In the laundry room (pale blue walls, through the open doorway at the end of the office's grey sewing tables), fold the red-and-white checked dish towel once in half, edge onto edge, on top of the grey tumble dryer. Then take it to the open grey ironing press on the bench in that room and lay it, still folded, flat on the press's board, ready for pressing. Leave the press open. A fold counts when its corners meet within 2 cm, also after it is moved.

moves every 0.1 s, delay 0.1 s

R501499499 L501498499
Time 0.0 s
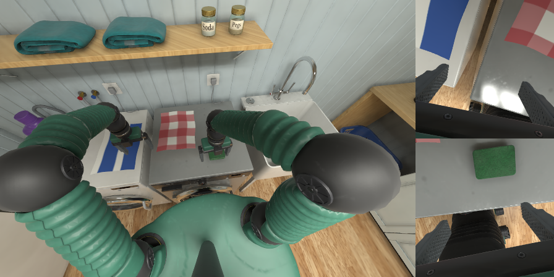C558 R509654319500600500597500524110e541541262 L416656330500600500597500524110e439550264 E486558

B499505497
B497518491
B495533483
L493500496 B494544477
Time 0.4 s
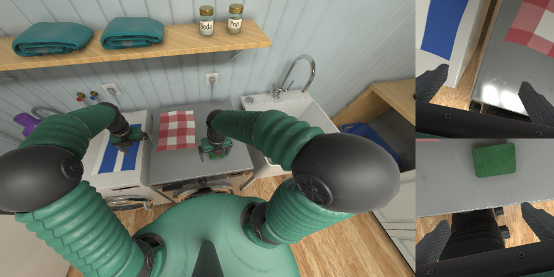C558 R508654318499600499597501524110e538541262 L414655329499600499597501524110e436550263 E486558

B494548476
B494545477
B495535482
B497519490
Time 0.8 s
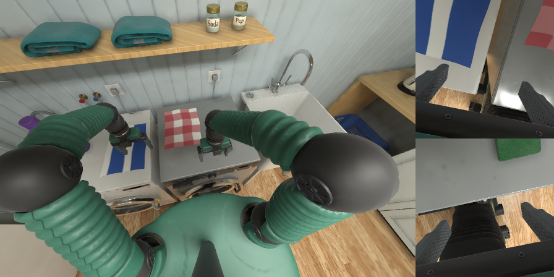C558 R509654319501600500597499524110e544541265 L416656330501600500597499524110e442550266 E486558

hold
hold
hold
hold
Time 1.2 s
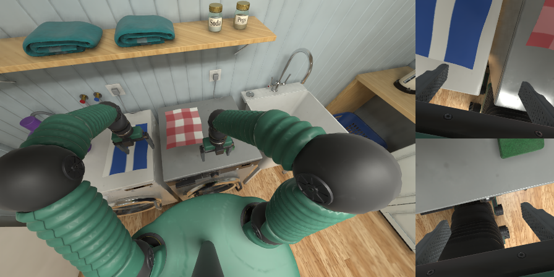C558 R511654319500600500597500524110e542541263 L418655330500600500597500524110e440550265 E486558

hold
hold
hold
hold
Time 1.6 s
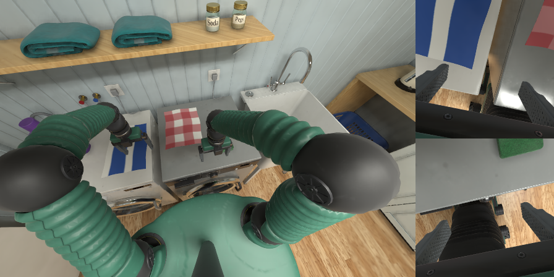C558 R509654319500600500597500524110e541541263 L416655330500600500597500524110e439550264 E486558

hold
hold
R498501507500494500497 L505500504500507500497
R492504516500486500492 L508503510500515500492
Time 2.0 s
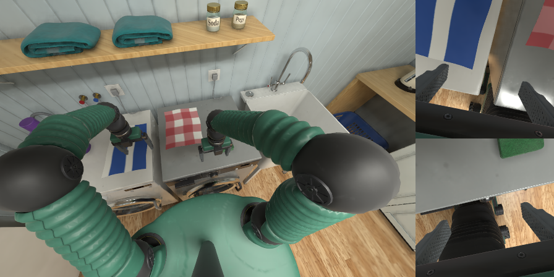C558 R509654319500600500597500525110e540541263 L416655330500600500597500523109e439550264 E486558

R487508527500478500500 L511507518500523500500
R484510534500472500495 L514510522500529500495
R483511537500470500500 L517510524500533500500
R482511538501469501494 L518509524501533500494
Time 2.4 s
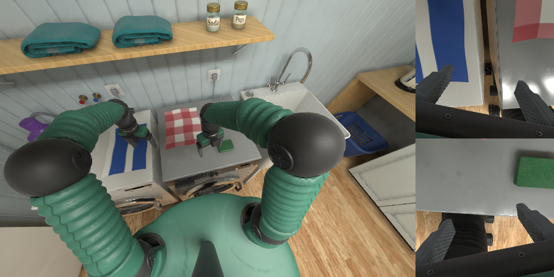C558 R503658331501600499583500556097e536544274 L421659338500600499599500486097e438554270 E486558

R482511537501469501500 L517509524501533500500
R483510537501469501495 L517509524501533500495
R483510537501469501500 L517509524501533500500
R482511537501469501494 L516509523500533500494
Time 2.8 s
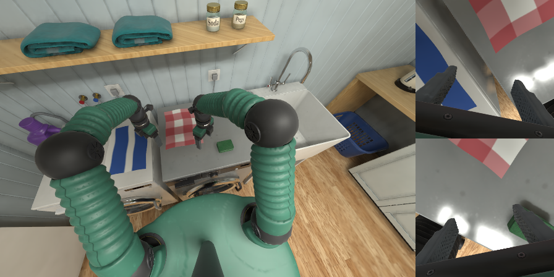C558 R496663348500600499549501587086e531552289 L429664348500600500580500441086e437560277 E486558

R482511537501470500500 L516509523500533500500
R482510537501470500496 L517509523501532500496
R484509534501472501500 L515508522501529500500
R487508529501476501500 L513507518501526500500
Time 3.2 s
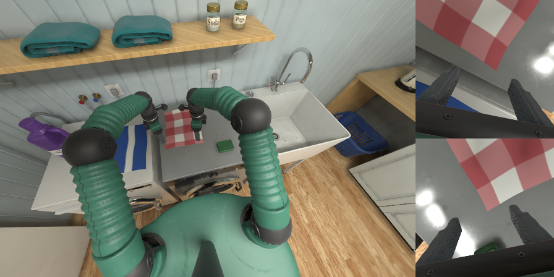C558 R488668363500600499507501600076e527564303 L435668358500600499544499410076e436568285 E486558

R490505521502482501500 L510505513501520500500
R493503514501488500500 L508503509501513500500
R497500507501493500500 L504500503501507500500
R499499501
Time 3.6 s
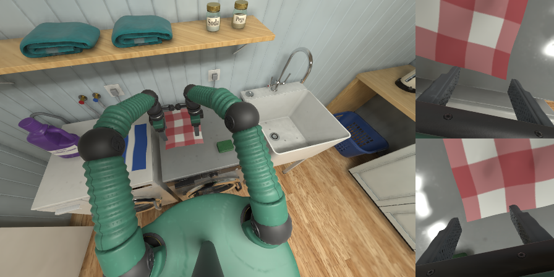C558 R484671372500600499483501599076e525574310 L439671364500600500519500402076e437575290 E486558

L500498499
hold
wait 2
R500498498 L500498498
R500497498 L500497498
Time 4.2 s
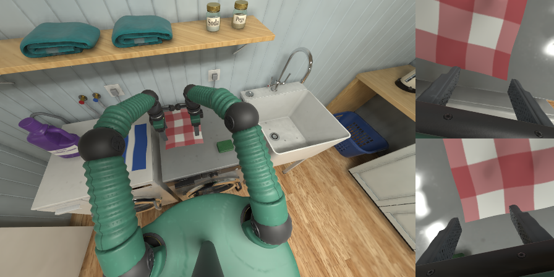C558 R484671372500600500482500598076e525574311 L439671364500600500518500402076e436575290 E486558

hold
hold
hold
R502510500 L502510499500499500500
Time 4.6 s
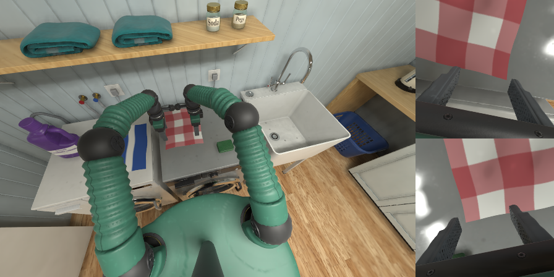C558 R484670372500600500482500598076e525574311 L439670364500600500518500402076e436575290 E486558

R504522500 L503521499
R504530501500499500500 L504530499
R504532502 L503533500500499501500
R503530501 L502530500
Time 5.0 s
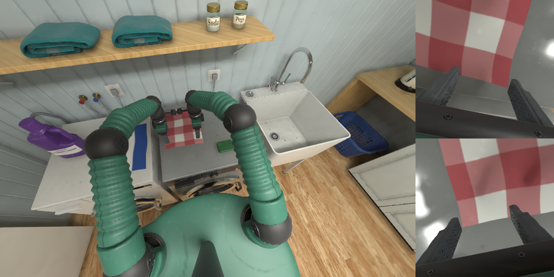C558 R485680373500600500481500598076e524578313 L440680364500600500519500402076e437578292 E486558

R502526500 L502525499
R501519499 L502519498500500500500
R501513499 L501513498
R501509499 L500508499
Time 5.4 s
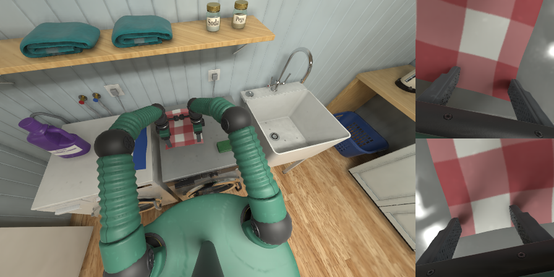C558 R486691373500600500481500598076e523583316 L441691364499600499520499402076e437584295 E486558

R500506499 L500506499
R500504499 L500505499
R500506499500499500497 L500506499500500500497
hold
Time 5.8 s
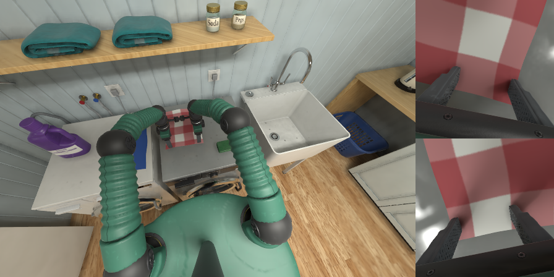C558 R485693374500600500481500598076e523585318 L441693365499600500520500402076e437586297 E486558

hold
hold
hold
hold
R501504495 L501504495
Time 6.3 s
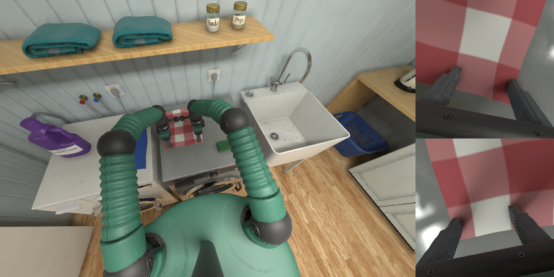C558 R485693374500600500480500598073e523586318 L440693365500600500520500402073e437586298 E486558

R503503490 L502503489
R505503481500500500503 L504503481500500500503
R506503473500501500503 L505503473500500500503
R507503468 L506503467
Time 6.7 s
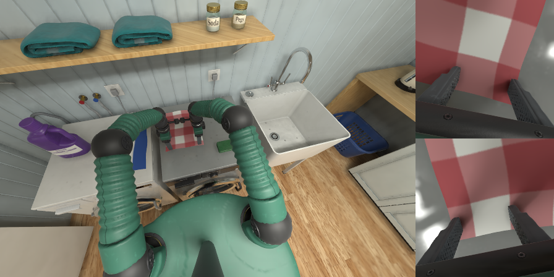C558 R487693369500600500480500598073e524582316 L442693360500600500520500402075e437582295 E486558

R507503466500500500503 L507503466499500500497
R507503467500499500503 L507503467
R506503470500500500497 L506502470500500500490
R505503477 L504502476
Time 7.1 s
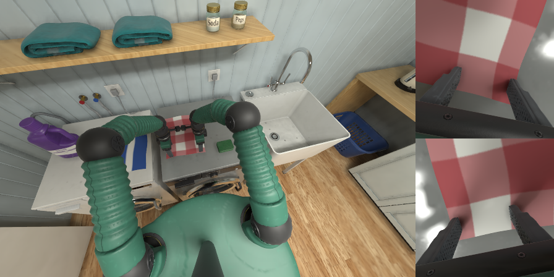C558 R489693356500600500481500598072e525573311 L444693347500600500520500402066e437573290 E486558

R504501484500500500503 L502501484499500500510
R502495492 L501494491
R501485498 L500485497
R499472505 L499472505
